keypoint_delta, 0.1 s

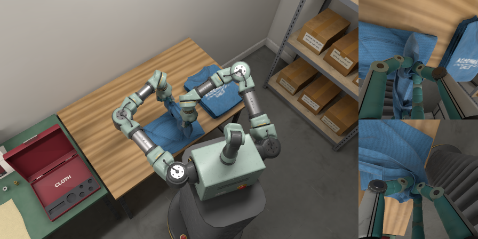R 88 1441 815, 10 99 7, 40 2 -92, 14, tips 0 -18 144, -8 -5 141, -16 8 143. L -37 1441 972, 17 97 17, 10 -19 98, 12, tips 0 -5 143, 15 -10 143, -15 -11 144. Base. Camera 2445, 2 87 50, 100 -2 0

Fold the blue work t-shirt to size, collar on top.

R478529482503498508506499500t500520489i478487476m528486481 L479528484503499506502502493t500479483i474516482m527518479 B500500500
